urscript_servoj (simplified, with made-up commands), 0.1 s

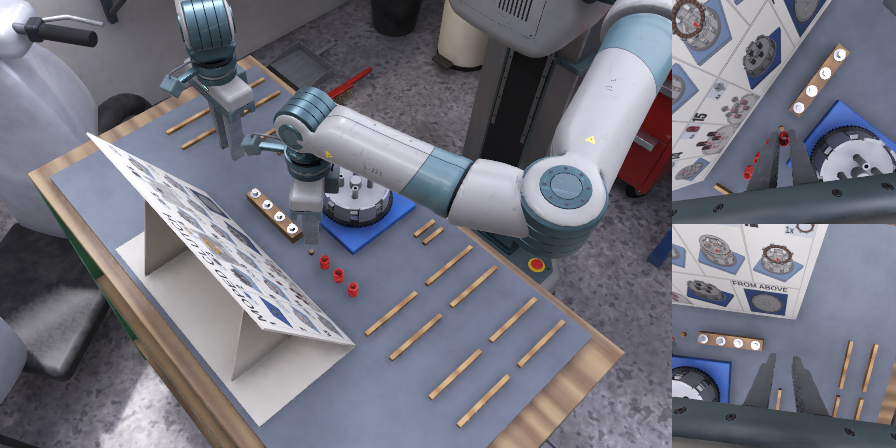R joints 83 35 -83 100 -96 94 -114, 615 -166 111, 0 0 -100, -2 -100 0, 26. L joints 80 22 -85 95 81 -91 28, 612 53 72, 1 -1 -100, -71 -71 0, 16. Torso joints 729. Camera 976 531 909, -39 -45 -81, -75 66 -1
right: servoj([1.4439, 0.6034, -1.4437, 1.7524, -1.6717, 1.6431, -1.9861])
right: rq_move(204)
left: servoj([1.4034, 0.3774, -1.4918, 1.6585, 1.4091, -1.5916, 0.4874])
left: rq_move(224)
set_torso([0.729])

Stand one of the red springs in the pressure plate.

right: servoj([1.4440, 0.6035, -1.4437, 1.7533, -1.6718, 1.6432, -1.9854])
left: servoj([1.4507, 0.4026, -1.4510, 1.8298, 1.4793, -1.6681, 0.6310])
left: rq_move(237)
